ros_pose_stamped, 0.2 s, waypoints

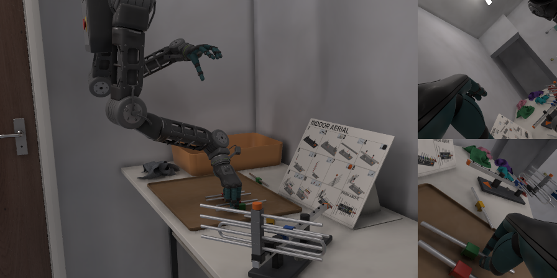R 323 -242 28, 0 0 -100, 8 -100 0, 0, tips 15 38 124, 16 55 125, 6 44 71, -10 40 62. L 359 121 459, 25 -66 -71, -24 67 -70, 96, tips 15 12 123, 21 -106 124, 4 -106 125, -13 -107 122. Base. Camera -186 -1775 579, 27 94 -20, 96 -28 -4
right_pose: {position: {x: 0.3227, y: -0.2424, z: 0.0275}, orientation: {x: 0.999, y: 0.039, z: 0.002, w: 0.001}}
right_gripper: {position: 0.0000}
right_thumb: {thumb_x: 0.0151, thumb_y: 0.0377, thumb_z: 0.1239}
right_index: {index_x: 0.0164, index_y: 0.0551, index_z: 0.1255}
right_middle: {middle_x: 0.0062, middle_y: 0.0440, middle_z: 0.0705}
right_ring: {ring_x: -0.0099, ring_y: 0.0405, ring_z: 0.0623}
left_pose: {position: {x: 0.3588, y: 0.1215, z: 0.4592}, orientation: {x: -0.162, y: 0.911, z: -0.374, w: 0.068}}
left_gripper: {position: 0.0960}
left_thumb: {thumb_x: 0.0151, thumb_y: 0.0120, thumb_z: 0.1231}
left_index: {index_x: 0.0211, index_y: -0.1057, index_z: 0.1242}
left_middle: {middle_x: 0.0040, middle_y: -0.1062, middle_z: 0.1253}
left_ring: {ring_x: -0.0125, ring_y: -0.1069, ring_z: 0.1215}
base: {forward: 0.0000, left: 0.0000, turn_left: 0.000}

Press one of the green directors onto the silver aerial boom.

right_pose: {position: {x: 0.3236, y: -0.2484, z: 0.0275}, orientation: {x: 0.999, y: 0.038, z: 0.002, w: 0.001}}
right_gripper: {position: 0.0001}
right_thumb: {thumb_x: 0.0167, thumb_y: 0.0483, thumb_z: 0.1204}
right_index: {index_x: 0.0181, index_y: 0.0450, index_z: 0.1220}
right_middle: {middle_x: 0.0062, middle_y: 0.0440, middle_z: 0.0675}
right_ring: {ring_x: -0.0099, ring_y: 0.0405, ring_z: 0.0593}
left_pose: {position: {x: 0.3588, y: 0.1215, z: 0.4590}, orientation: {x: -0.162, y: 0.911, z: -0.374, w: 0.068}}
base: {forward: 0.0001, left: 0.0000, turn_left: 0.000}
